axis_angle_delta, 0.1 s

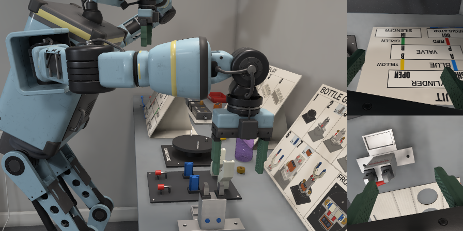R 577 -531 140, 0 -1 -100, 98 20 0, 82. L 280 106 345, 0 0 -100, 0 100 0, 110. Base. Camera 486 -1154 425, -7 96 -28, 100 8 3

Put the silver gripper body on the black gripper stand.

right position: -3.2 -1.0 0.1; rotation: 0.42 0.22 -0.88 0.6
left position: 0.0 0.0 0.0
base: 0.0 0.0 0.0
